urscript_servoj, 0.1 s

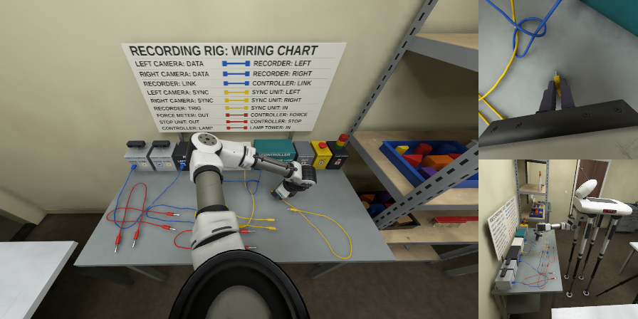R joints -22 92 112 114 -68 -88 -144, 665 -169 19, 28 30 -91, 74 -68 1, 10. Torso joints 673. Base. Head 0 46. Camera 251 0 666, 70 0 -72, 0 -100 0
servoj([-0.3753, 1.6082, 1.9497, 1.9893, -1.1809, -1.5418, -2.5103])
rq_move(231)
set_torso([0.673])
set_base([0.000, 0.000, 0.0000])
set_head([0.0001, 0.7977])

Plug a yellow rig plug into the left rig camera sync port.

servoj([-0.4272, 1.6449, 1.9140, 2.0339, -1.2054, -1.5533, -2.4743])
rq_move(255)
set_base([0.000, 0.000, -0.0002])
set_head([0.0020, 0.7980])
